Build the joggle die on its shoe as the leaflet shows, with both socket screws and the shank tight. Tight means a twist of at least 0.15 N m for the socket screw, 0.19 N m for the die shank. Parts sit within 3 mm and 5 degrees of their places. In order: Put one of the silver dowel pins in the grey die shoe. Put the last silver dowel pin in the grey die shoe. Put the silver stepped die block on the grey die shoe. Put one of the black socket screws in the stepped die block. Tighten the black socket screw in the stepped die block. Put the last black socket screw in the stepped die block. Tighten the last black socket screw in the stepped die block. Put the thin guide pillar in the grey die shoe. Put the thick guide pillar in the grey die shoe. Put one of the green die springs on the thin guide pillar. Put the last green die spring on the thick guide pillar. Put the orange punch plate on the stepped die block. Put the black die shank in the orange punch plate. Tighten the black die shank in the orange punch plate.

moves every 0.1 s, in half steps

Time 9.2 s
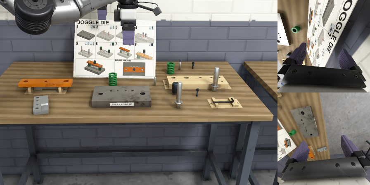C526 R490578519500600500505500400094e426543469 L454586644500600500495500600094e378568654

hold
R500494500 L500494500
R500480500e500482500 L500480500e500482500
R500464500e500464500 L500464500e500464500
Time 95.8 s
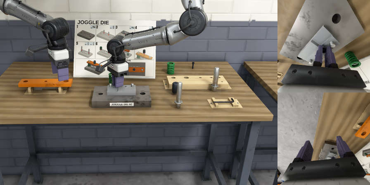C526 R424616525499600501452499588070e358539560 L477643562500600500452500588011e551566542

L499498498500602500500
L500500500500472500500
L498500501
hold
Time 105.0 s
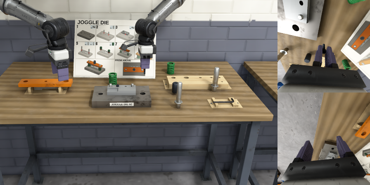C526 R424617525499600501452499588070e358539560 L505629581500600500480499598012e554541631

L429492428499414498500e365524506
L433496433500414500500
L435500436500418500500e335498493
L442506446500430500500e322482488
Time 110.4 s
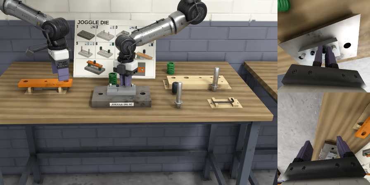C526 R425616525499600501452499588070e358539560 L486642562500600500584500445012e556565589

L500502497500608500500e526506428
L500502497500608500500e522506426
L500502497500610500500e517504422
L500502497500610500500e513502423
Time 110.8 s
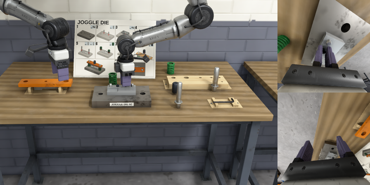C526 R424616525499600501452499588070e358539560 L486642562500600500519500402012e561566574

L500502497500608500500e509500421
L500502497500608500500e503500418
L500502497500610500500e498496417
L500502497500610500500e491494417
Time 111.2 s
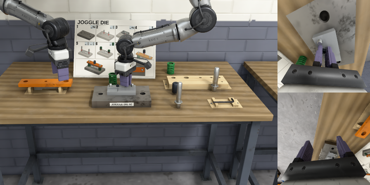C526 R424616525499600501452499588070e358539560 L486642562500600500444500417012e562566557

L500502497500608500500e486492418
L500502497500608500500e487494440
L500502497500610500500e492496469
L500502497500608500500e497498492
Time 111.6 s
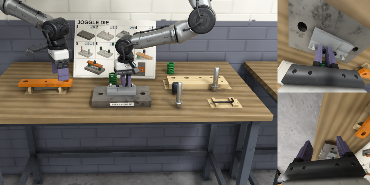C526 R424616525499600501452499588070e358539560 L486642562500600501402500482012e560565545

L500502497500608500500e500500500
L500502497498608501500e500500497
L502502496498610501500e501500502
L502502496500610500500e501500502
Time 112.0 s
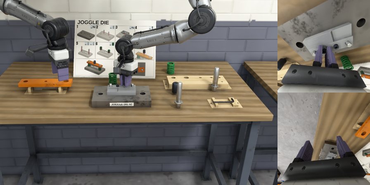C526 R424616525499600501452499588070e358539560 L486642562500600500418500557012e560565544

L500502497500608500500e500500497
L500502497500608500500e492496476
L499502498500610500500e478490444
L499502498500610500500
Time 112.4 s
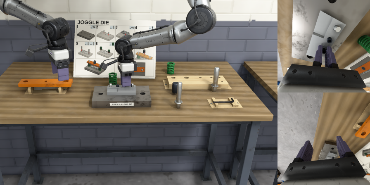C526 R425617525499600501452499588070e358539560 L486642562501600500484500599012e557564539

L500502497500602500514
L500502497500564500506
L500502497500524500500
hold
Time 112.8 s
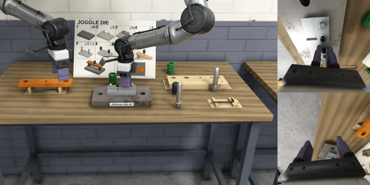C526 R424617525499600501452499588070e358539560 L486642561501600500522500598021e552561528

hold
hold
hold
hold
L500490503500454500500
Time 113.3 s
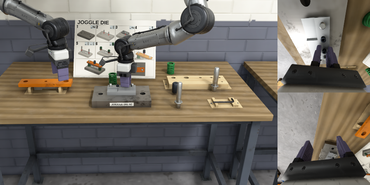C526 R424616525499600501452499588070e358539560 L486642561501600500522500598018e552561528

L500480503500408500500
L502484503500388500500
L500496500498386501500
L500502500498386501500
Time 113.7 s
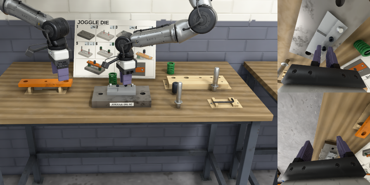C526 R424616525499600501452499588070e358539560 L486639562500600501450499586018e560564544

L501502502500388500500
L502502499499388498500
L500500500499388498500
L501500502500388500500
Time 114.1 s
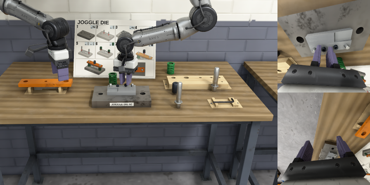C526 R424616525499600501452499588070e358539560 L486640562500600501402500520018e563566562

L500500500498388501500
L500500500497388500500
L498500501500388500500
L498502501500386500500
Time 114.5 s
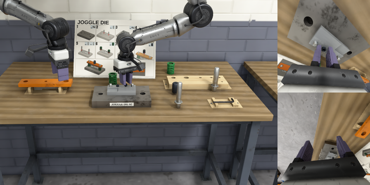C526 R424616525499600501452499588070e358539560 L486640562500600500419500441018e561565580

L500500500500386500500
L498498501500388500500
L500498500499388498500
L500500500499388498500
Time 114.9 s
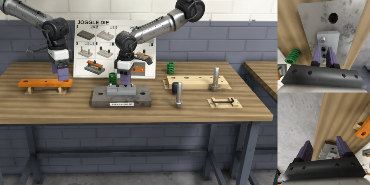C526 R424616525499600501452499588070e358539560 L486639562500600500490500401018e554563596

L498500501500388500500
L499500498500388500500
L499498498499388498500
L500500500499386498500
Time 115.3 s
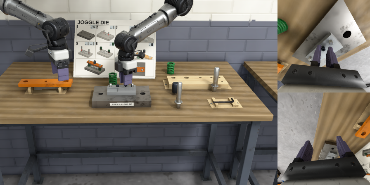C526 R424616525499600501452499588070e358539560 L486639562500600500567500426018e543559610

L498500501500388500500
L500500500500388500500
L500500500499388498500
L500500500499388498500
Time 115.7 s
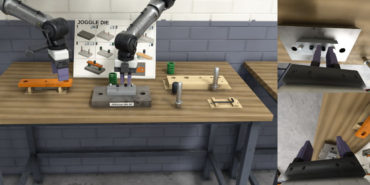C526 R424616525499600501452499588070e358539560 L486640562500600500600500500018e526553620

L500500500500388500500
L500500500500386500500e406464518
L500500500499386498500e404462509
L500500500499388498500
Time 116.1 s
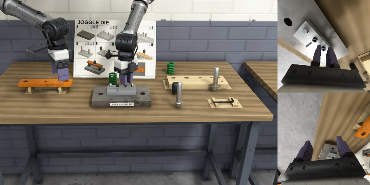C526 R424616525499600501452499588070e358539560 L486640562500600500566500575018e506545625

L497500500500396500500e414466492
L497508500500434500500e463488490
L502514499e502508493
L504512499e512510496
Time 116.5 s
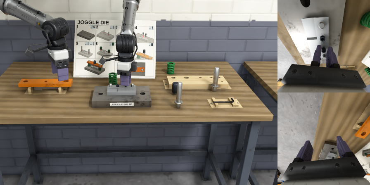C526 R424616525499600501452499588070e358539560 L486641562500600500522500598018e496542623

L500504500500500500482e506504498
L497500500500500500500
hold
L500500500
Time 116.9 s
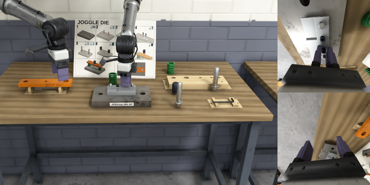C526 R424617525499600501452499588070e358539560 L486642562500600500522500598013e497542623

hold
hold
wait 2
L500500500500544500500
L500500500500588500500
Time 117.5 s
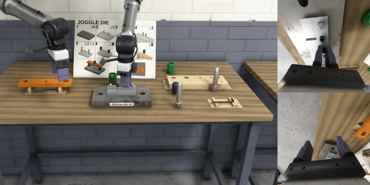C526 R424616525499600501452499588070e358539560 L486642562500600500533500594012e500544623

L498500501500606500500
L498500501500606500500e596538491
L502500499500608500500e598538481
L502500499500608500500e592536473
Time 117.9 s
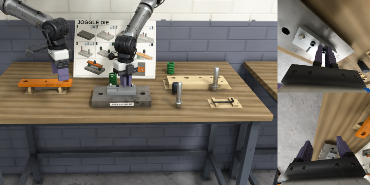C526 R424616525499600501452499588070e358539560 L486642562500600500590500543012e520551622

L502500499500606500500e585532467
L500498497500606500500
L500498497500606500500
L500498497498608501500
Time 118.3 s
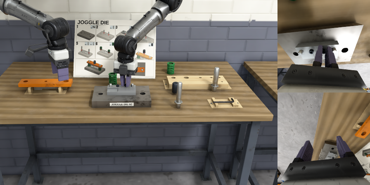C526 R424616525499600501452499588070e358539560 L486642562500600500594500467012e536558614

L500498497498608501500
L499498498500606500500
L499498498500606500500
L499498498500608500500
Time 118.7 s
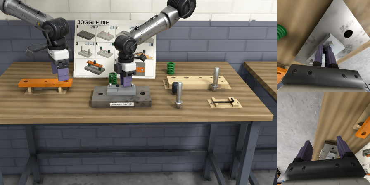C526 R424616525499600501452499588070e358539560 L486642562500600500542500409011e548562602

L499498498500606500500
L499498498500606500500e543514431
L499498498498606501500
L500498500500606500500
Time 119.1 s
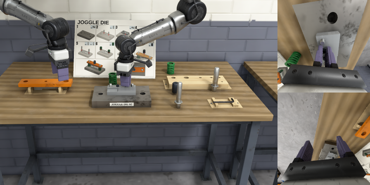C526 R424616525499600501452499588070e358539560 L486642562500600500465500406011e557565588

L500498500500606500500
L500496500500606500500
L500496500500606500500
L500496500500606500500
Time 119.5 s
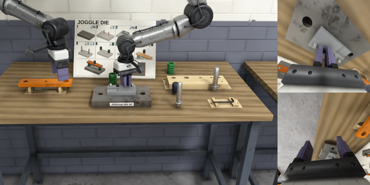C526 R424616525499600501452499588070e358539560 L486642562500600500409500459010e561566573

L500496500500606500500
L500496500500606500500
L500496500500606500500
L500496500500606500500
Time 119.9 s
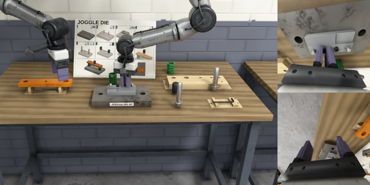C526 R424616525499600501452499588070e358539560 L486642562500600500406500535010e562566557

L500496500500606500500
L500498500500606500500e487492435
L500496500500606500500e483490440
L500496500500606500500e476488431
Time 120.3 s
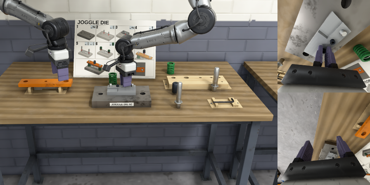C526 R424616525499600501452499588070e358539560 L486642562500600500459500591010e559564542

L500496500500606500500e467484422
L500496500500598500514
L502496499500562500507
L502496499500522500500
